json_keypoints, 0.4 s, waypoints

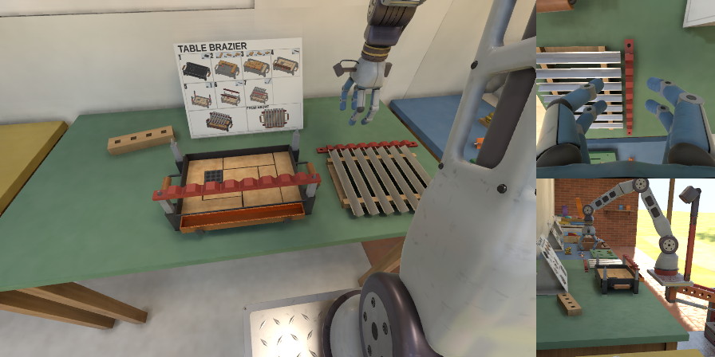R 821 -143 154, 0 1 -100, 100 -4 0, 59, tips 18 -38 147, 18 38 147, -18 38 146, -18 -37 147. Base. Camera 308 179 503, 65 -9 -76, -14 -99 0
{"arm": {"points": [821.6, -144.3, 274.0, 781.6, -141.8, 154.1, 860.8, -144.6, 153.8], "thumb": [18.3, -37.7, 146.7], "index": [18.4, 37.6, 146.7], "middle": [-18.4, 37.6, 146.3], "ring": [-18.4, -37.5, 146.7]}, "base": [0.0, 0.0, 0.000]}

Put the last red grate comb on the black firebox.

{"arm": {"points": [850.1, -234.6, 213.6, 810.2, -232.7, 93.6, 890.0, -235.6, 93.6], "thumb": [18.2, -38.1, 146.7], "index": [18.4, 37.3, 146.7], "middle": [-18.4, 37.2, 146.3], "ring": [-18.4, -37.3, 146.7]}, "base": [0.0, 0.1, 0.000]}
